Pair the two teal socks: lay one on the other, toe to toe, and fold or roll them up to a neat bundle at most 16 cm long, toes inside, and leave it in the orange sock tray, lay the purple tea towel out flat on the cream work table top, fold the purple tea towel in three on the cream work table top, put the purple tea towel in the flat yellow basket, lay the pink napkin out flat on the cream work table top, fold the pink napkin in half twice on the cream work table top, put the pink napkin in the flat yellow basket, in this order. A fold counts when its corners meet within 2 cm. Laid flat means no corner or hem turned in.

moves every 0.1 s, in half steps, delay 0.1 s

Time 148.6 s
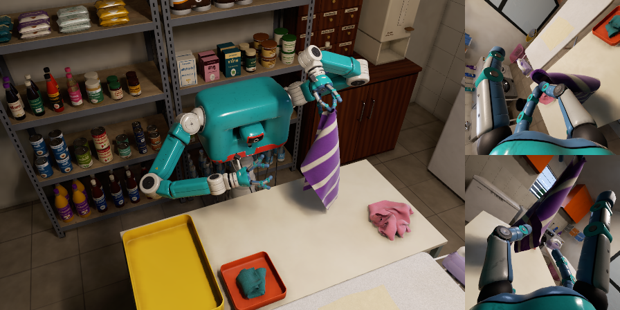C540 R531764538597479511512505401049t500468623i592500612m500532623r403500608e410791548 L586697548529558424407500464000t500502623i575500622m500493623r425500622e628699618

hold
hold
hold
hold
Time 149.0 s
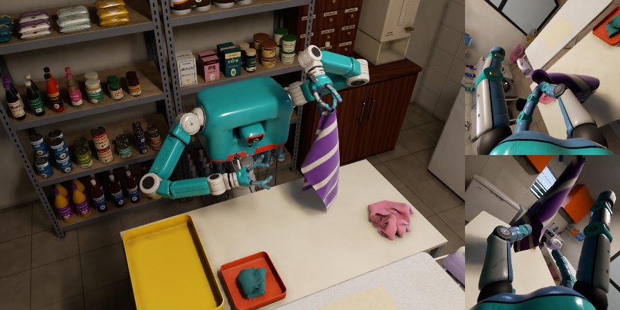C540 R531764538597479511512505401049t500468623i592500612m500532623r403500608e410791548 L586697548529558424407500464000t500502623i575500622m500493624r425500622e628699618

hold
hold
hold
hold
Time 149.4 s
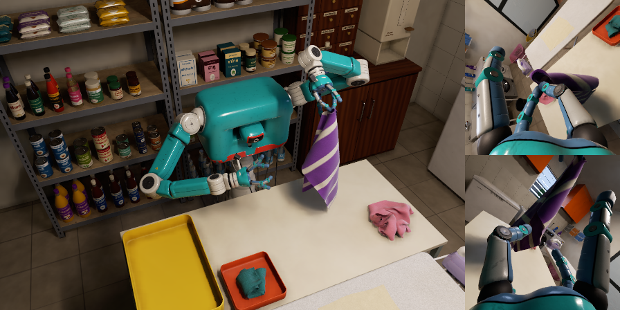C540 R531764538597479511512505401049t500468623i592500612m500532623r403500608e410791548 L586697548529558424407500464000t500502623i575500622m500493624r425500622e628699618

hold
hold
hold
hold
hold
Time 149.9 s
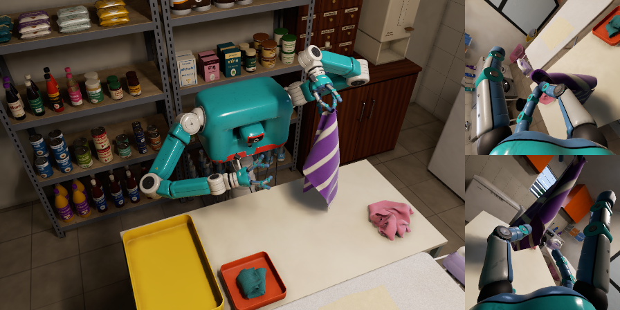C540 R531764538597479511512505401049t500468623i592500612m500532623r403500608e410791548 L586697548529558424407500464000t500502623i575500622m500493624r425500622e628699618

hold
hold
R506500500500498500500t500497500m500503500 L499494502498500499500
R515506500500494500500 L499490502
R522512498501490498500 L499486502498500499500
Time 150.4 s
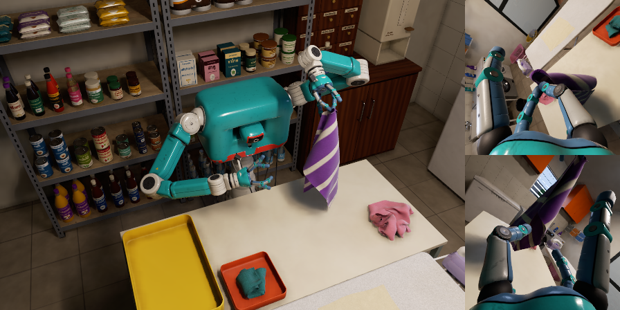C540 R532765537597479513514505401053t500466624i592500612m500533623r403500608e412792547 L586696548529557423407500464000t500502623i575500622m500493624r425500622e628698618

R526516500499488497500 L499484504496500499500
R528520500498486499500 L499482504
R528520500498486499500 L499480504496500499500
R527520498500486500500 L499480502496500499500
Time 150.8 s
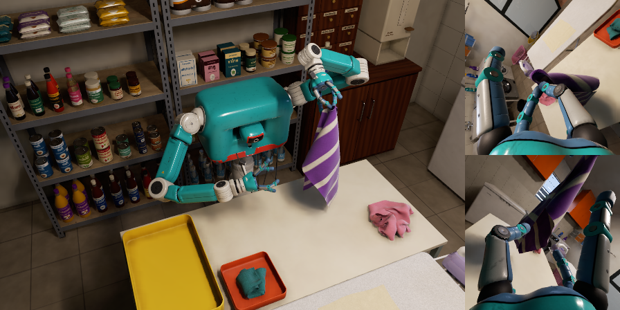C540 R538769537595478521523505403055t500466624i592500612m500534623r403500608e419797548 L586694548530556422407500464000t500502623i575500622m500493624r425500622e628698618

R527518496501486498500 L499480502496500499500
R527518496499486497500 L499480502496500499500
R529518497498486499500 L499480502496500499500
R529516497498486499500 L499480502496500499500
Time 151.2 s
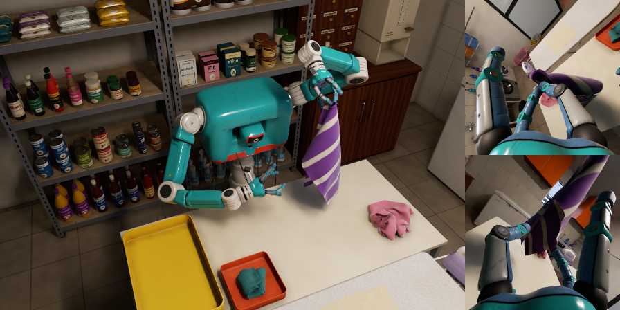C540 R544774536592477531533504406055t500466624i592500612m500534623r403500608e428801548 L586690548530553421407500464000t500502623i575500622m500493624r425500622e627696618

R529516497498486499500 L499480504496500499500
R529518497498486499500 L499480504496500499500
R529520497500484500500e553508502 L499480504496500499500
R529518497500484500500 L499480502496500499500
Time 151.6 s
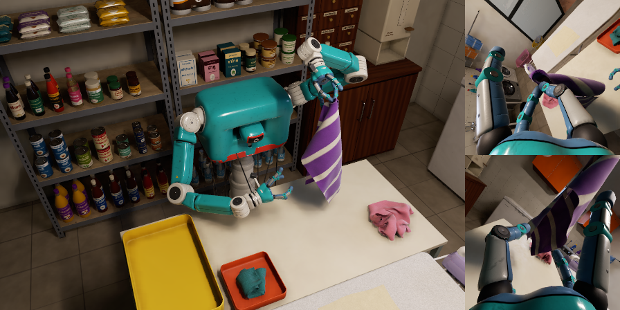C540 R550778535588476541543503410055t500466623i592500612m500534623r403500608e438802546 L586686548531551420407500464000t500502623i575500622m500493624r425500622e626695619

R530516499498486499500 L500480500496500499500
R529514498499488497500 L499482502496500499500
R527514498501488498500 L499484502496500499500
R493494502499502502500 L498496506500500500500
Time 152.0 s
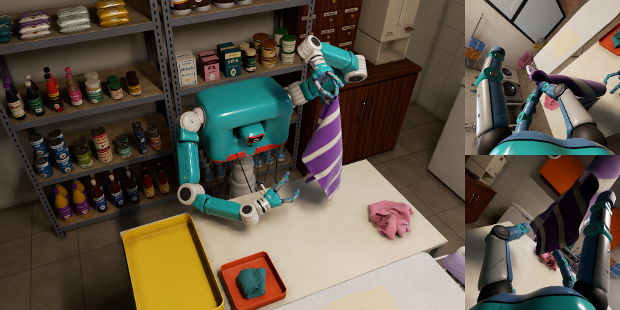C540 R557783535582475552554502416055t500466623i592500612m500534623r403500608e452802546 L586684548531549419407500464000t500502623i575500622m500493623r425500622e625694619

hold
hold
hold
R504496501
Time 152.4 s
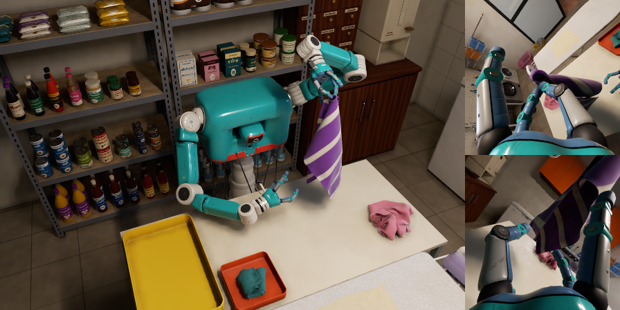C540 R555782535584476549551502414055t500466623i592500612m500534623r403500608e448802546 L586684548531549419407500464000t500502623i575500622m500494623r425500622e625694619

hold
hold
hold
hold
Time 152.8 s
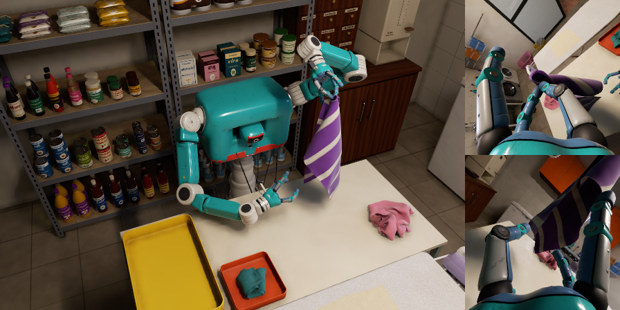C540 R555782535584476549551502414055t500466623i592500612m500534623r403500608e449802546 L586684548531549419407500464000t500502623i575500622m500494623r425500622e625694619

hold
L499496502
hold
hold
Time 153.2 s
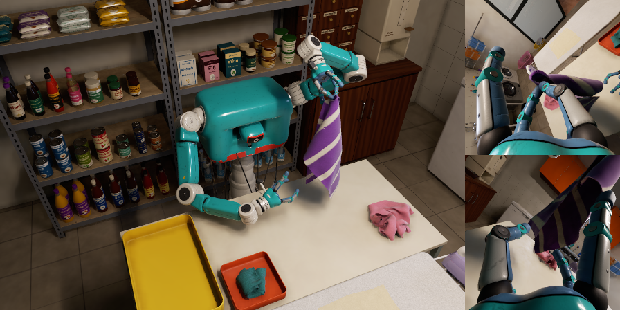C540 R555782535584476549551502414055t500466623i592500612m500534623r403500608e449802546 L586684548531549419407500464000t500502623i575500622m500494623r425500622e625694619

hold
hold
hold
hold
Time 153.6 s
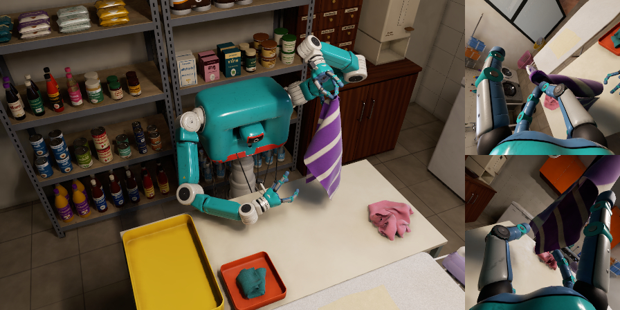C540 R555782535584476549551502414055t500466623i592500612m500534623r403500608e449802546 L586684548531549419407500464000t500502623i575500622m500494623r425500622e625694619

hold
hold
hold
hold
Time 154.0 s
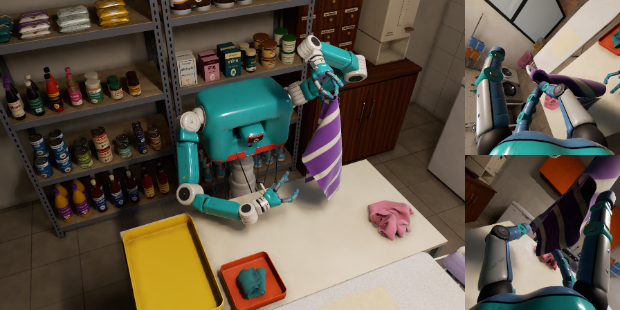C540 R555782535584476549551502414055t500466623i592500612m500534623r403500608e449802546 L586684548531549419407500464000t500502623i575500622m500494623r425500622e625694619

hold
hold
hold
hold
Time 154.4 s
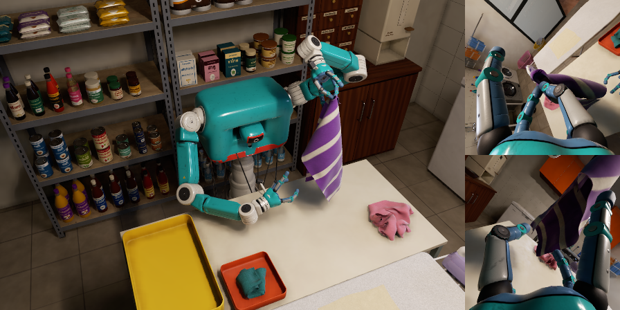C540 R555782535584476549551502414055t500466624i592500612m500534623r403500608e449802546 L586684548531549419407500464000t500502623i575500622m500494623r425500622e625694619

hold
hold
hold
hold
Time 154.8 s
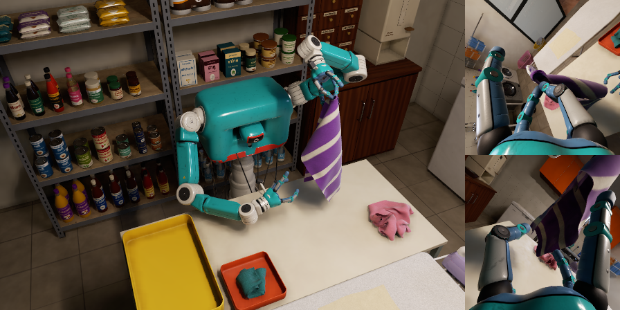C540 R555782535584476549551502414055t500466623i592500612m500534623r403500608e449802546 L586684548531549419407500464000t500502623i575500622m500494623r425500622e625694619

hold
hold
hold
hold
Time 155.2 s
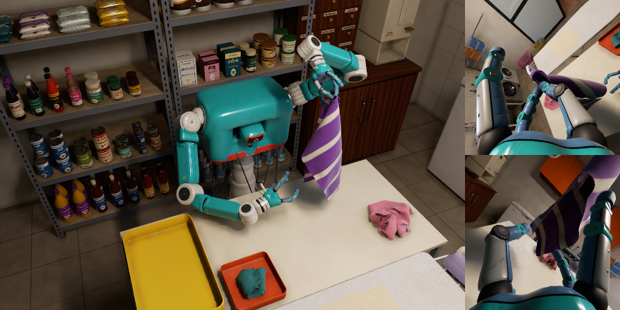C540 R555782535584476549551502414055t500466623i592500612m500534623r403500608e449802546 L586684548531549419407500464000t500502623i575500622m500494623r425500622e625694619

hold
hold
hold
hold
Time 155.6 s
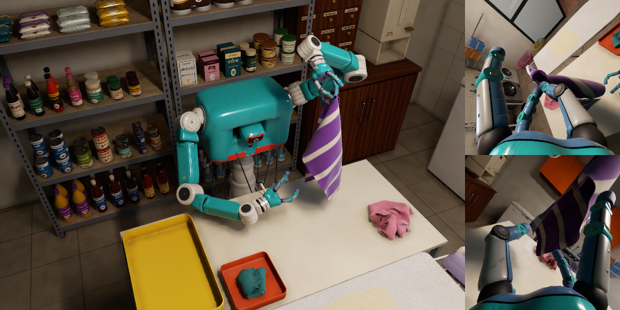C540 R555782535584476549551502414055t500466623i592500612m500534623r403500608e449802546 L586684548531549419407500464000t500502623i575500622m500494623r425500622e625694619

hold
hold
hold
hold
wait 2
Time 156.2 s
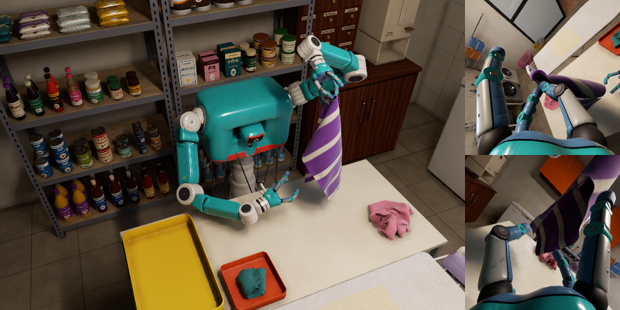C540 R555782535584476549551502414055t500466623i592500612m500534623r403500608e449802546 L586684548531549419407500464000t500502623i575500622m500494623r425500622e625694619

hold
Re494494493
Re486480481
Re482470476
Re482466474
Re486464475
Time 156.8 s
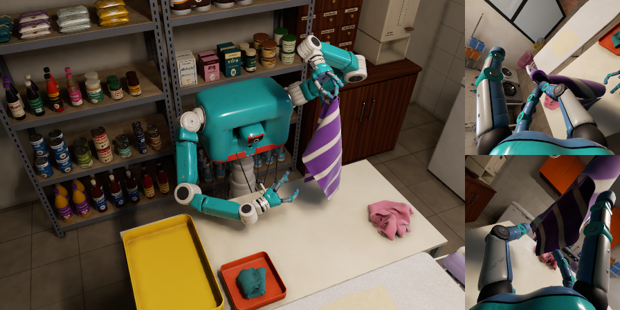C540 R555782535584476549551502414055t500466623i592500612m500534623r403500608e446799543 L586684548531549419407500464000t500502623i575500622m500494623r425500622e625695619

Re489468479
hold
hold
hold
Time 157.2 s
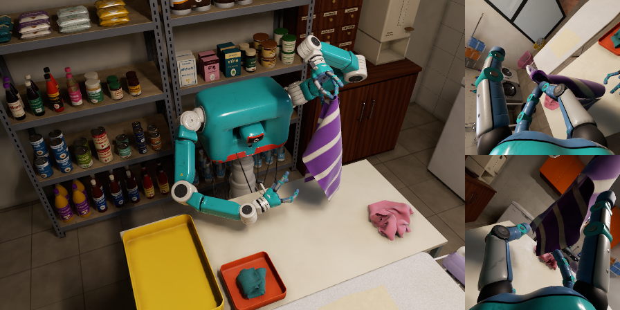C540 R555782535584476549551502414055t500466623i592500612m500534623r403500608e444793539 L586684548531549419407500464000t500502623i575500622m500494623r425500622e625694619

hold
hold
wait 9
R506496507
R516498515
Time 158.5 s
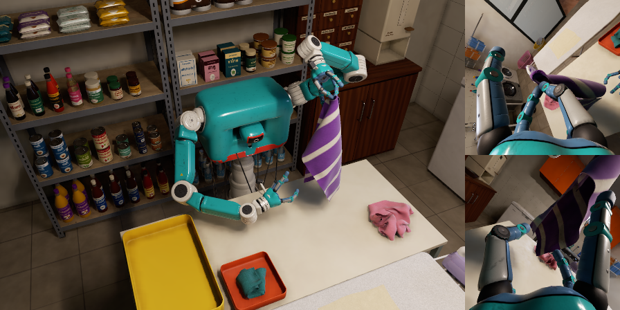C540 R555782535584476549551502414055t500466623i592500612m500534623r403500608e444793539 L586684548531549419407500464000t500502623i575500622m500494623r425500622e625694619

R525498518498498499500e525512508
R531498521497496501500e534514511
R532498521e536514512
R534498524497496501500e535514514
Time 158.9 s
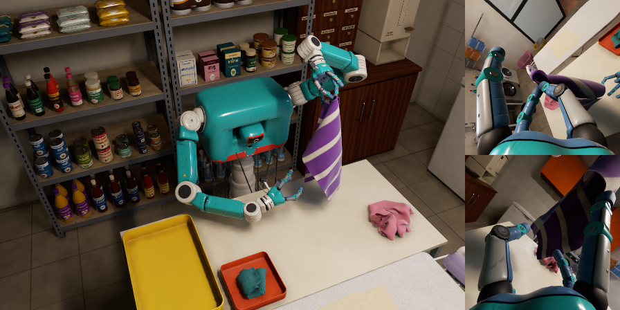C540 R560782538583477550552502415055t500466624i592500612m500534623r403500608e449795540 L586684548531549419407500464000t500502623i575500622m500494623r425500622e625694619

R532500523497496501500e537514515
R532500521499496502500e535512514
R531500521499498502500e535512516
R529498520497498501500e533510515
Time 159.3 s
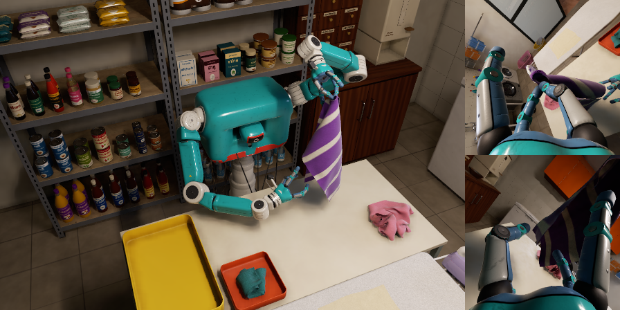C540 R567783543582478553555501416055t500466623i592500612m500534623r403500608e457798543 L586684548531549419407500464000t500502623i575500622m500494623r425500622e625694619

R522498515497498501500
R515498510e520506510
hold
R501496503
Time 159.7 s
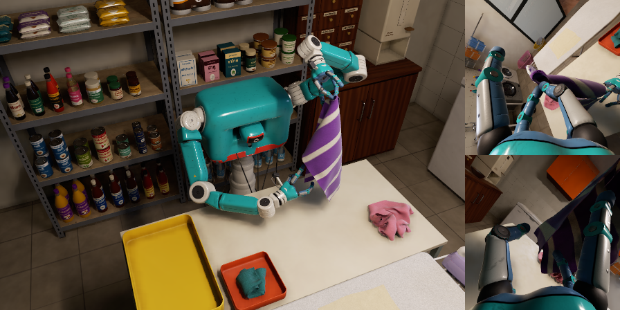C540 R572783546581480555556501417055t500466623i592500612m500534623r403500608e463799546 L586684548531549419407500464000t500502623i575500622m500494623r425500622e625694619

hold
hold
Rt500505500m500495500
Rt500506500
Rt500506500m500495500
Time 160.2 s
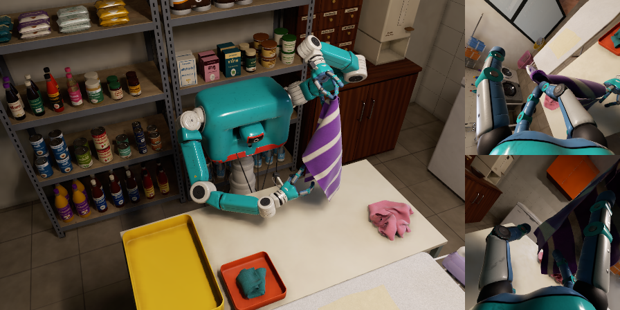C540 R573783546581480554556501417048t500469624i592500612m500531623r403500608e463800546 L586684548531549419407500464000t500502623i575500622m500494623r425500622e625694619

Rt500506500m500494500
Rt500506500m500495500
Rt500506500m500494500
Rt500506500m500494500
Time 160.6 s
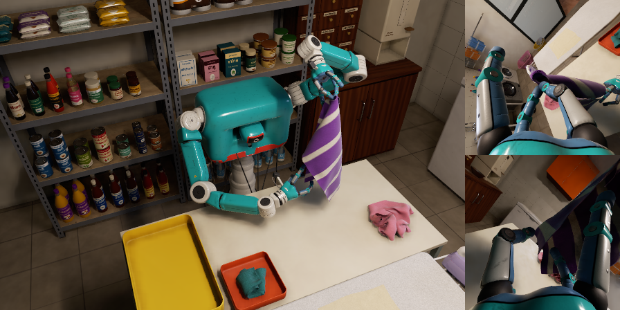C540 R573783546581480554556501417035t500477624i592500612m500525623r403500608e463800546 L586684548531549419407500464000t500502623i575500622m500494623r425500622e625694619

Rt500506500m500494500
Rt500506500m500494500
Rt500506500m500494500
Rt500506500m500494500
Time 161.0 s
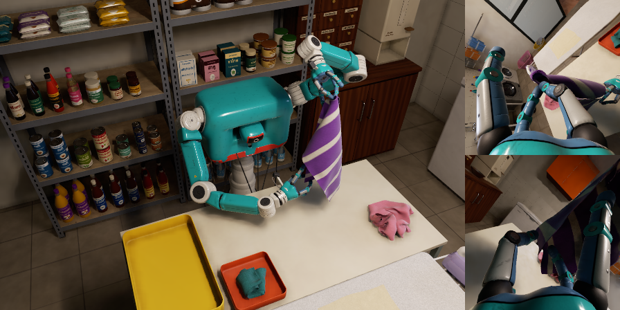C540 R573783546581480554556501417021t500484624i592500612m500519624r403500608e463800546 L586684548531549419407500464000t500502623i575500622m500494623r425500622e625694619

Rt500506500m500494500
Rt500506500m500494500
Rt500506499m500494499
Rt500506499m500494499
